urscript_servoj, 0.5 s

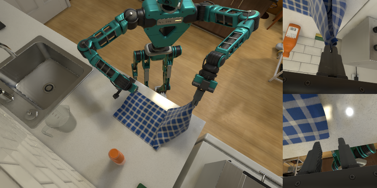R joints 69 64 -70 102 106 -95 -95, 379 -267 42, -29 31 -90, -73 -68 0, 36. L joints 118 19 -110 81 -85 43 -148, 611 -16 241, 59 -41 -69, 57 82 0, 2. Torso joints 211. Camera 865 -345 933, -44 12 -89, 19 98 4
servoj([1.1973, 1.1193, -1.2212, 1.7878, 1.8554, -1.6601, -1.6534]) # right
rq_move(158) # right
servoj([2.0629, 0.3280, -1.9181, 1.4183, -1.4778, 0.7556, -2.5787]) # left
rq_move(249) # left
set_torso([0.211])

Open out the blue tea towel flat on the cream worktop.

servoj([1.1494, 1.1188, -1.2350, 1.7780, 1.8262, -1.6043, -1.6573]) # right
rq_move(243) # left
